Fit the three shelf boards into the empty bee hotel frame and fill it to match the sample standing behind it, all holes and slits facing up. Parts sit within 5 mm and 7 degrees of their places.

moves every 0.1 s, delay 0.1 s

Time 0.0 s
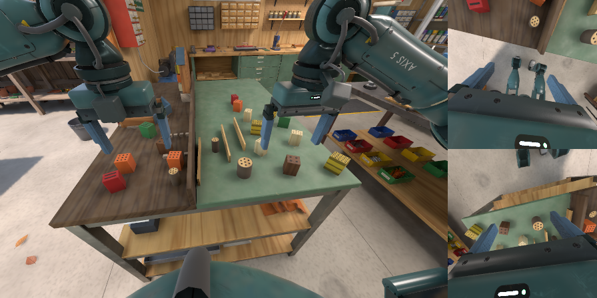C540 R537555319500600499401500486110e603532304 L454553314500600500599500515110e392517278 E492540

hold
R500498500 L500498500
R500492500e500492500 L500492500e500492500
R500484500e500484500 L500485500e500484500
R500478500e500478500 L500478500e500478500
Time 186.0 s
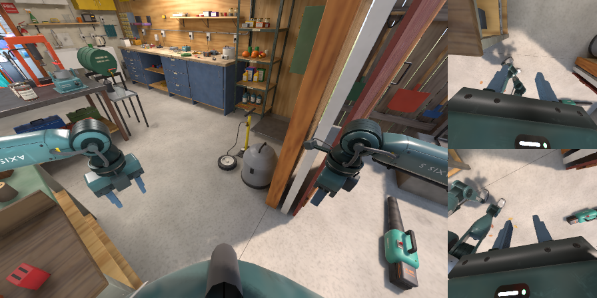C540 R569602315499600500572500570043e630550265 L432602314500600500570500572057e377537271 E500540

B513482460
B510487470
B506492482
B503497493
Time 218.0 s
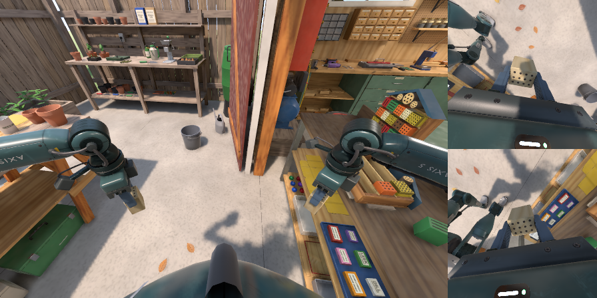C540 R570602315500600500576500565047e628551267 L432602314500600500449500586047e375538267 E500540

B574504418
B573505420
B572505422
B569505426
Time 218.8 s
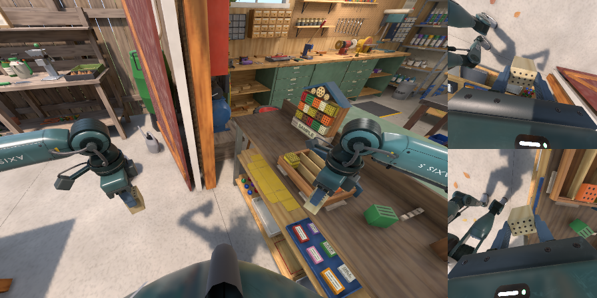C540 R570602315500600500576500565047e627551267 L432602314500600500449500586047e374538267 E500540

B557504438
B553504441
B549505446
B547505449
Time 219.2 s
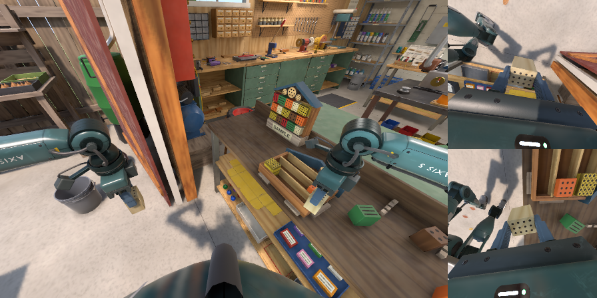C540 R569602315500600500576500565047e627551267 L432602314500600500449500586047e374538268 E500540

B543504453
B539504457
B535504461
B532504465
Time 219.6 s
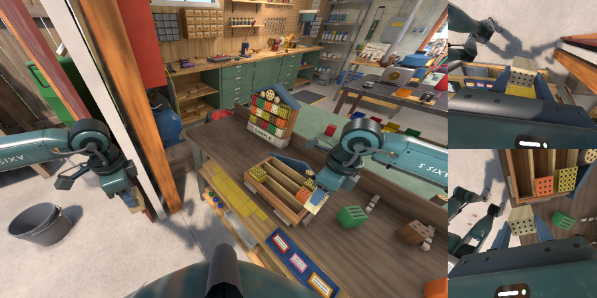C540 R569602315500600500576500565047e627551267 L432602314500600500449500586047e374538268 E500540

B528503470
B524502473
B519502478
B515502483
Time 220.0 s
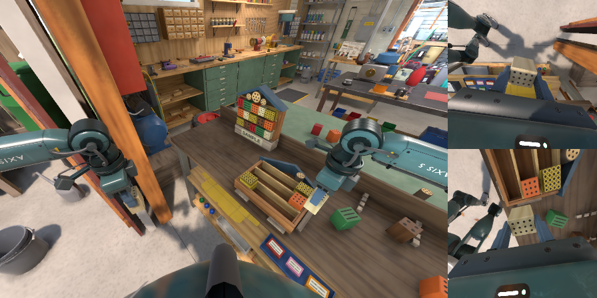C540 R569602315500600500576500565047e627551267 L432602314500600500449500586047e374538267 E500540

B512502488
B508501492
hold
hold
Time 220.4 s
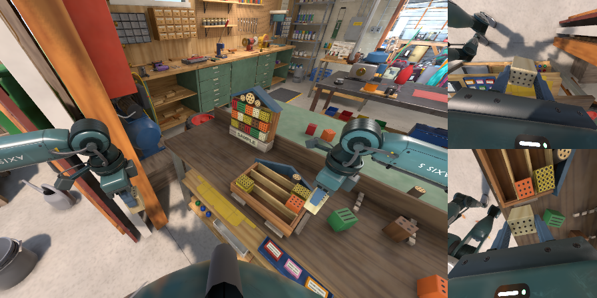C540 R569602315500600500576500565047e627551267 L432602314500600500449500586047e374538267 E500540

hold
hold
hold
hold
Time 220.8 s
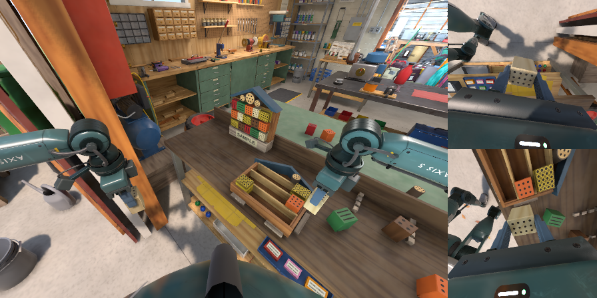C540 R569602315500600500576500565047e627551267 L432602314500600500449500586047e374538268 E500540

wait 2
B502502493
B507505481
B513508466
B518511453
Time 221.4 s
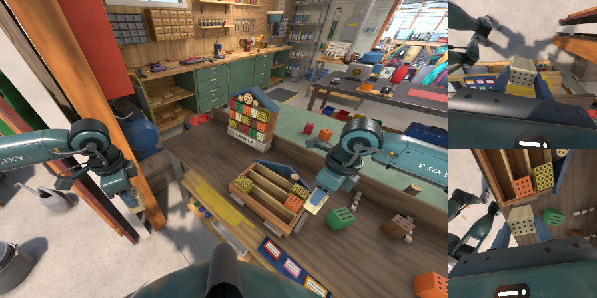C540 R569601315500600500576500565047e627551266 L432601314500600500449500586047e374538271 E500540

B522513440
B525515431
B527516427
B528517426
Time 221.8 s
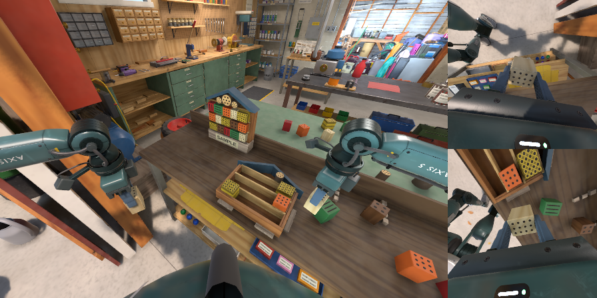C540 R569602315500600500576500565047e628551265 L432602314500600500449500586047e375538272 E500540

B528517425
B525516430
B522514437
B519512447
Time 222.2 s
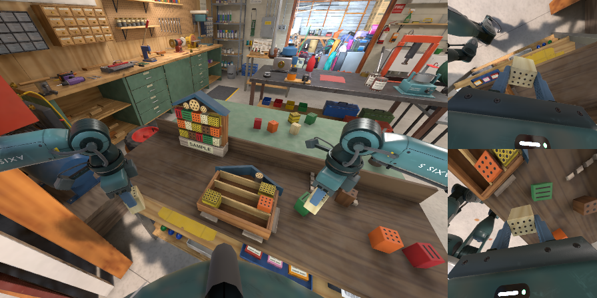C540 R569602315500600500576500565047e628551265 L432602314500600500449500586047e375538271 E500540

B515509460
B510506475
B504502489
hold
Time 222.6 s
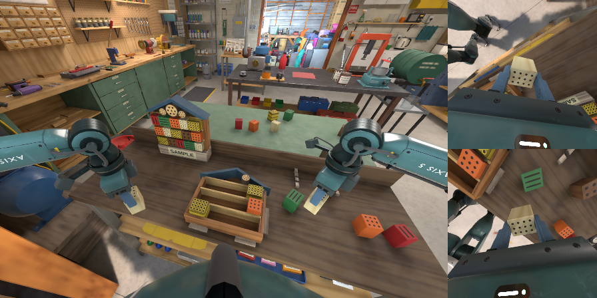C540 R569602315500600500576500565047e627551267 L432602314500600500449500586047e374538268 E500540

hold
hold
hold
R485501499500495500500
